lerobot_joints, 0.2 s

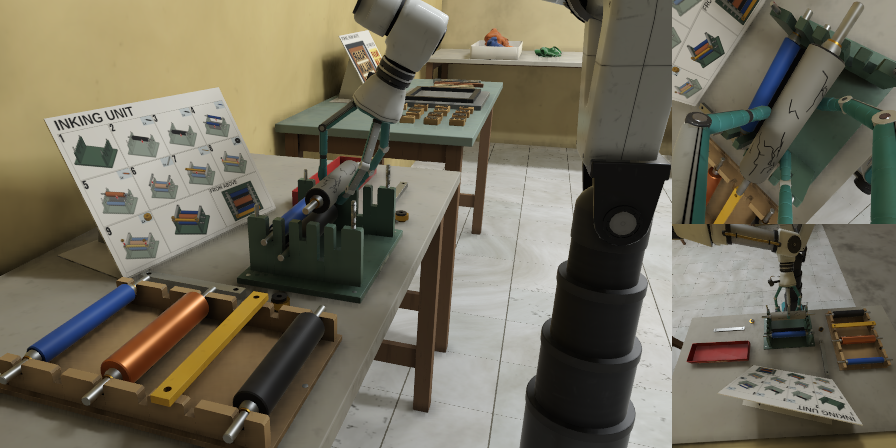R joints 105 39 -112 134 -120 78 104, 435 -106 149, 46 -3 -89, -88 6 -46, 69, tips 0 -24 200, 41 27 200, -41 27 200. Torso joints 371. Camera 179 836 457, 24 -90 -37, -97 -26 0
{"j1.pos": 105.4, "j2.pos": 39.1, "j3.pos": -112.3, "j4.pos": 133.7, "j5.pos": -119.7, "j6.pos": 78.2, "j7.pos": 103.7, "grip.pos": 39, "thumb_x.pos": 0.0, "thumb_y.pos": -24.2, "thumb_z.pos": 199.8, "index_x.pos": 40.9, "index_y.pos": 26.8, "index_z.pos": 200.0, "middle_x.pos": -41.3, "middle_y.pos": 26.5, "middle_z.pos": 200.0, "t1.pos": 371.1}

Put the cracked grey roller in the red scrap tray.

{"j1.pos": 108.8, "j2.pos": 43.4, "j3.pos": -110.6, "j4.pos": 128.5, "j5.pos": -108.6, "j6.pos": 75.7, "j7.pos": 91.8, "grip.pos": 31, "thumb_x.pos": 0.0, "thumb_y.pos": -5.4, "thumb_z.pos": 194.8, "index_x.pos": 38.8, "index_y.pos": 11.6, "index_z.pos": 199.1, "middle_x.pos": -38.5, "middle_y.pos": 11.8, "middle_z.pos": 199.1, "t1.pos": 371.0}
